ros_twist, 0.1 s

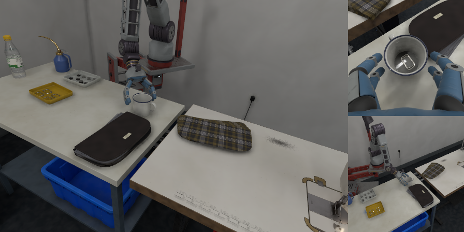R 670 -323 60, 68 -9 -73, -13 -99 0, 103, tips 18 -59 147, 18 60 147, -18 60 147, -18 -60 147. Base. Camera 1428 -722 549, -65 52 -55, 57 82 10

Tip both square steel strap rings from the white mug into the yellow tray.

twist: {linear: {x: 0.047, y: -0.005, z: -0.049}, angular: {x: 0.00, y: 0.00, z: 0.00}}
gripper: {position: 0.101}
thumb: {thumb_x: 0.000, thumb_y: -0.035, thumb_z: -0.009}
index: {index_x: 0.000, index_y: 0.036, index_z: -0.013}
middle: {middle_x: 0.000, middle_y: 0.036, middle_z: -0.013}
ring: {ring_x: 0.000, ring_y: -0.036, ring_z: -0.013}
cmd_vel: {linear: {x: 0.000, y: 0.000}, angular: {z: 0.00}}
